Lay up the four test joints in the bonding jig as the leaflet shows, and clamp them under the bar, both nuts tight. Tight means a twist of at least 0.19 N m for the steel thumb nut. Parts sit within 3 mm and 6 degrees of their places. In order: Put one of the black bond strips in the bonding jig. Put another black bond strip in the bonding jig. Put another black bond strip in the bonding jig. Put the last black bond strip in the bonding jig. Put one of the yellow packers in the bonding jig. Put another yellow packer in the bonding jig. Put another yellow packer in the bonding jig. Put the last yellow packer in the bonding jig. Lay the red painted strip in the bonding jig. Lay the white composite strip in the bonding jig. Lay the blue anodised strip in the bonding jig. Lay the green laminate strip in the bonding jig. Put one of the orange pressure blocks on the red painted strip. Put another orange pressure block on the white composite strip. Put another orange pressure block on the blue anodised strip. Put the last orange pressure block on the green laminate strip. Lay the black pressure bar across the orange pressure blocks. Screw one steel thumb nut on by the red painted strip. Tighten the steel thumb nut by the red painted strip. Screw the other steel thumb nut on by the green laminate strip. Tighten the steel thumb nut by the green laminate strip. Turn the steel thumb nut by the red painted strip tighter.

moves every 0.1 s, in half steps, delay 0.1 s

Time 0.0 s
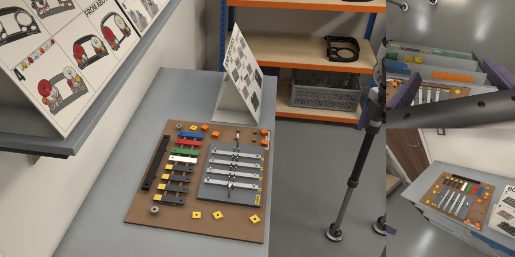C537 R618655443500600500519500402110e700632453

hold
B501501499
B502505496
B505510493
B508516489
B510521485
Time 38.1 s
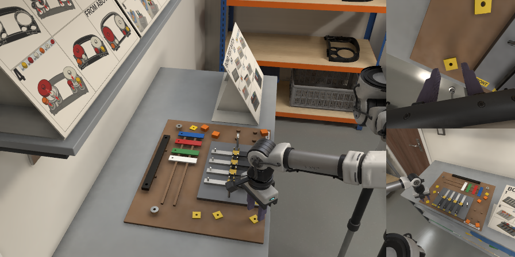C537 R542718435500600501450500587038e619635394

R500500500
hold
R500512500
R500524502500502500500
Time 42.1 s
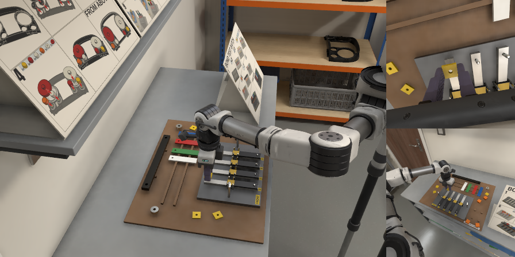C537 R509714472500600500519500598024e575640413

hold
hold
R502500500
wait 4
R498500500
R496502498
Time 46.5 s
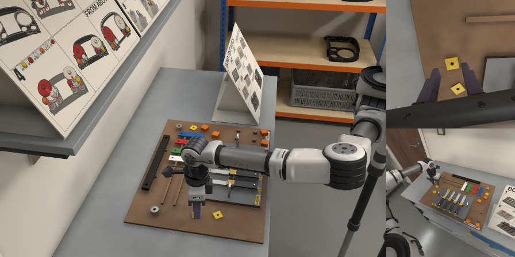C537 R499718439500600500501500600038e582644407

R502506502500502500500
R502520502500504500500
R502528502500504500500
R500528502
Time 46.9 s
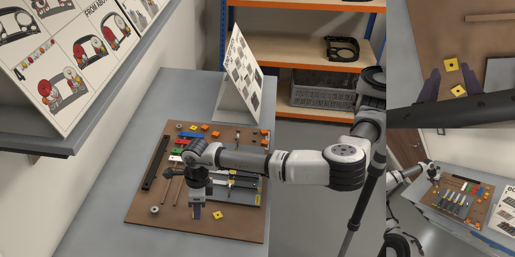C537 R499721440500600500503500600038e582645406

R500520502500502500500
R498512502
hold
R498502500
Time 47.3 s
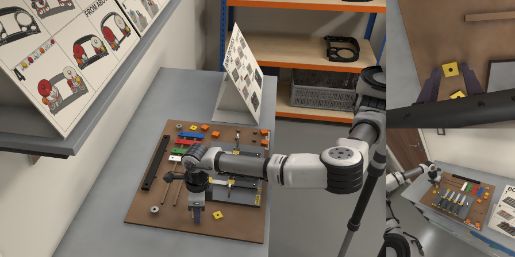C537 R499724440500600500504500600038e581647407

R500500500500500500477
hold
R500500500
hold
hold
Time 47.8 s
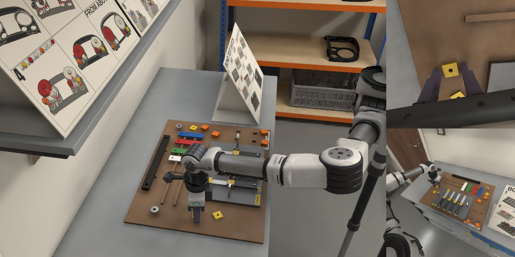C537 R499724440500600500504500600029e581647407

hold
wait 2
R502480504
R503460510
R507446532500502500500
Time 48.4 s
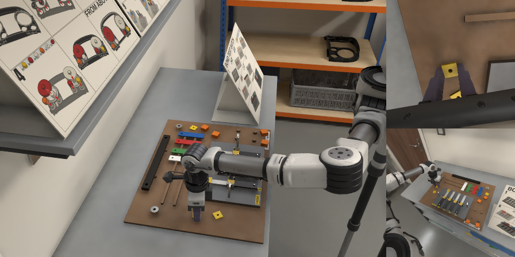C537 R499723440500600500504500600025e581646407

R513444557500506500500
R521458585500510500500e487480513
R529476602500512500500
R531492610500514500500
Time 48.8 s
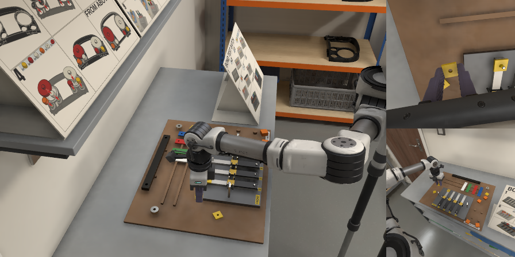C537 R502712452500600500508500600025e580640408

R531500610500514500500
R533504602502510498500
R532508592502508498500
R521514564500506500500
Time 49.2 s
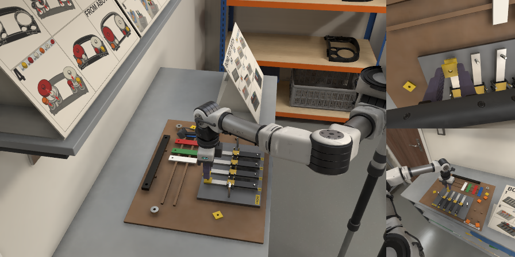C537 R508712474500600500517500599025e574639414

R511516537
R503512516
R500504504502500500500
hold
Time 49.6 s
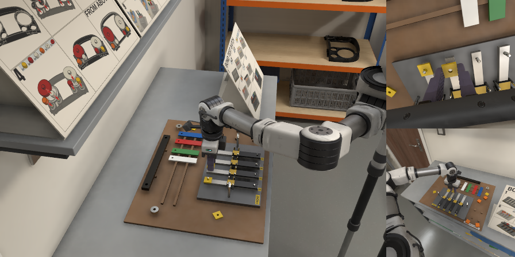C537 R511715484500600500519500598025e570639417

hold
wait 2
R498500502
R498504502
R500508500
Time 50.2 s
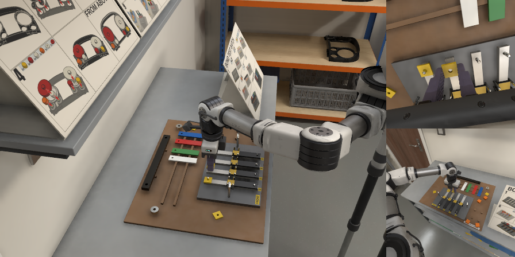C537 R511714484500600500520500598025e570640417

R500510500
R500510500
R500512500
R500512500
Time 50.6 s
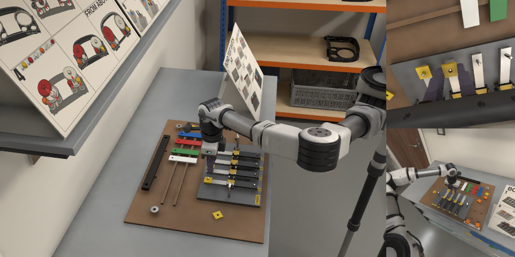C537 R511716484500600500520500598025e570641417

R498510500
R498510500
hold
hold
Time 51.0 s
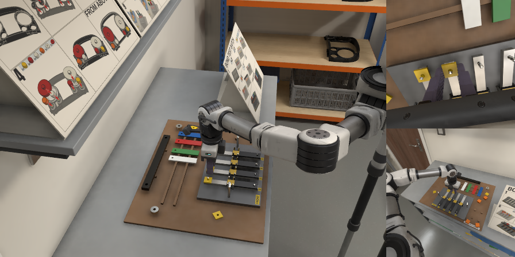C537 R511719484500600500520500598025e569642417

R500500500
hold
R500500500500500500515
R500500500500500500513
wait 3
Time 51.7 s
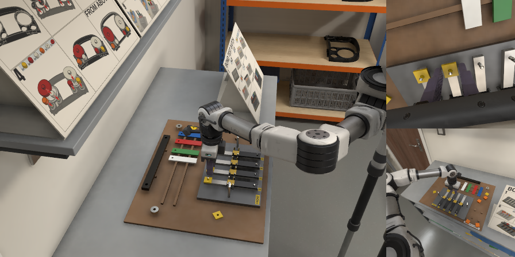C537 R511719484500600500520500598037e569642417

hold
hold
R502488496
R503472492
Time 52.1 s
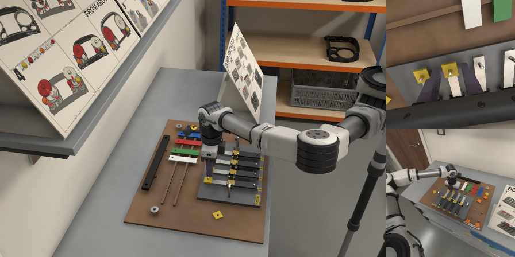C537 R511719484500600500520500598038e569642417

R502460472500492500500
R498458448500482500500
R498468430500472500500
R504484421500466500500
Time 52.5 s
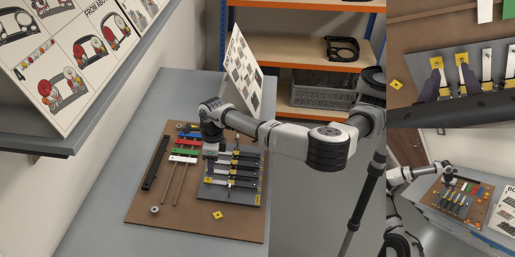C537 R511711476500600500511500599038e574638414

R506496421500464500500
R506500421500464500500
R505502419500464498500
R507504417500464498500
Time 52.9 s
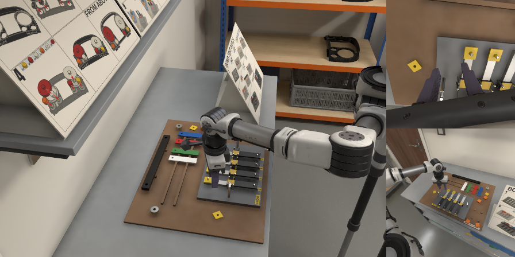C537 R512710459500600501484499599038e583636407

R507514419498466500500
R506524421498468500500
R503532440500478500500e525522482
R503536466
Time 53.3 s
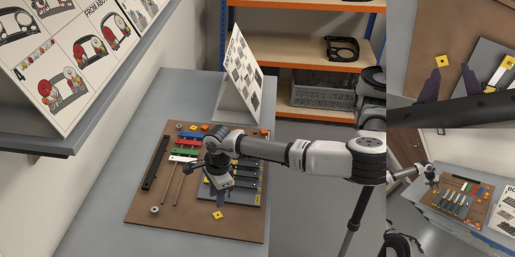C537 R514713442500600500461500592038e592636402

R503526486
R502510496
hold
hold
R500514502500502500500
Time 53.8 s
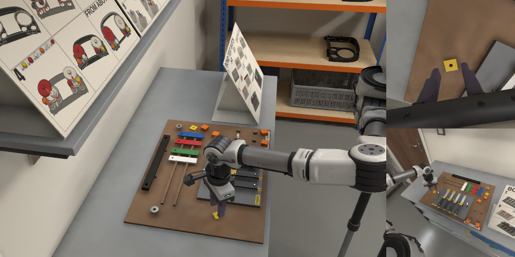C537 R514718439500600500459500591038e594640401

R502526504500504500500
R502530504
R502526502
R500520500
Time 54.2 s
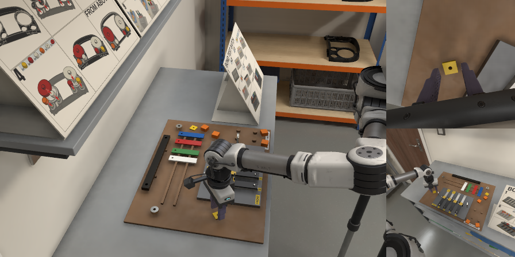C537 R515722440500600500461500592038e593642400

R500512500
hold
hold
R500502500500500500477
hold
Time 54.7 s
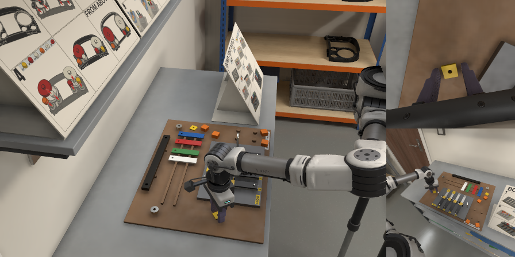C537 R515725440500600500461500592038e593643400

hold
hold
hold
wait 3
R502482502
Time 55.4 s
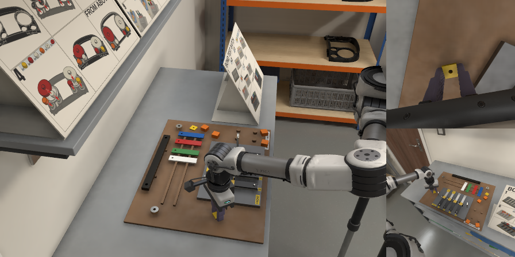C537 R515725440500600500461500592024e593643400

R503462510
R501448536500508500500
R497446566500518500500
R495458591500528500500
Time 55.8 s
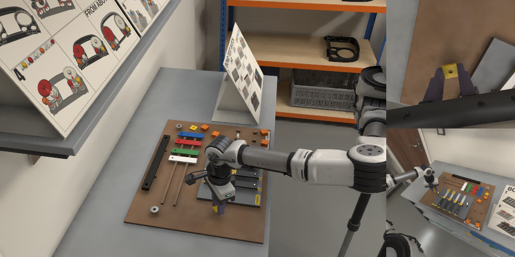C537 R515718443500600500463500593024e593640401

R497472605500536500500
R497486609500538500500
R495496609500538500500
R497502611500538500500
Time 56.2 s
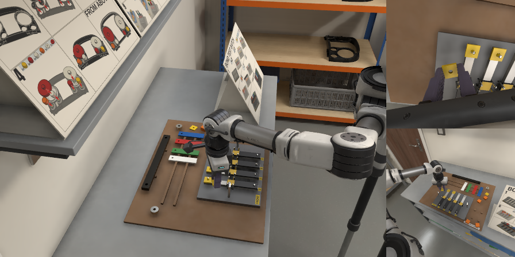C537 R514711464500600500486500599024e583636408

R497504613500536500500
R497504605500532500500
R497506591502526500500
R497512562502516500500
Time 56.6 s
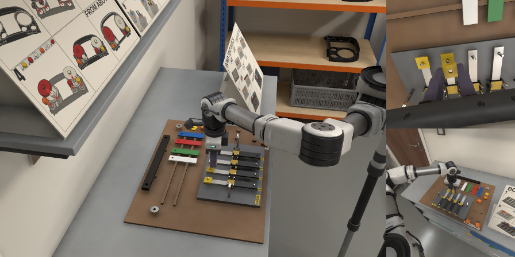C537 R513712488500600499513501599024e569637419

R499516534
R499512514
hold
hold
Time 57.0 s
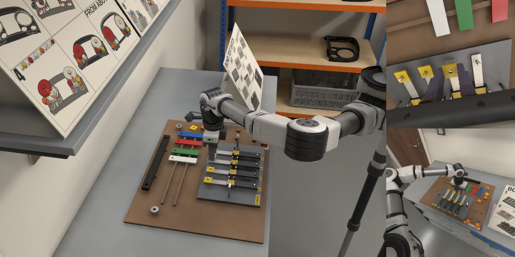C537 R513714497500600500520500598024e564639424

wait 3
R500502500
R500506500
R500510500
R500512500
